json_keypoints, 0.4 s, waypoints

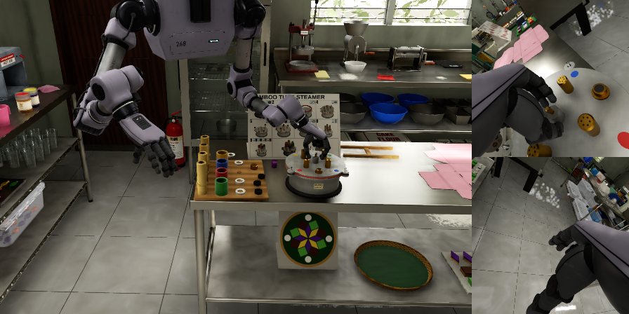R 481 -310 333, 0 0 -100, 82 57 0, 96, tips 15 -12 123, 26 105 124, 5 106 125, -16 106 122, -40 102 103. L 301 382 131, 6 -1 -100, -49 -87 -3, 34, tips 15 -23 124, 23 -71 125, 5 -72 125, -11 -40 66, -27 -38 59. Base. Camera 1425 -582 806, -79 43 -43, 48 88 0
{"right": {"points": [480.9, -310.3, 452.7, 433.2, -343.2, 332.6, 528.4, -276.9, 332.7], "thumb": [15.0, -12.0, 123.1], "index": [25.9, 105.5, 124.4], "middle": [5.0, 106.2, 125.3], "ring": [-16.1, 106.2, 121.7], "little": [-39.7, 102.0, 103.2]}, "left": {"points": [292.9, 382.4, 250.3, 287.5, 358.4, 129.9, 313.6, 405.1, 131.3], "thumb": [14.9, -22.7, 123.7], "index": [22.6, -70.9, 125.1], "middle": [5.0, -71.5, 124.8], "ring": [-11.3, -39.9, 66.0], "little": [-27.1, -37.8, 59.4]}, "base": [0.0, 0.0, 0.000]}

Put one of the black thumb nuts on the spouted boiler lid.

{"right": {"points": [480.7, -310.5, 454.6, 433.0, -343.4, 334.6, 528.2, -277.1, 334.6], "thumb": [15.0, -11.9, 123.1], "index": [25.9, 105.4, 124.4], "ring": [-16.1, 106.2, 121.8]}, "left": {"points": [293.8, 383.6, 325.1, 288.2, 359.5, 204.7, 314.5, 406.5, 206.1], "thumb": [14.9, -22.8, 123.7], "index": [22.4, -71.5, 124.7], "middle": [5.0, -72.3, 124.8], "ring": [-11.5, -39.9, 65.6], "little": [-27.2, -38.0, 59.2]}, "base": [0.2, 0.0, 0.000]}
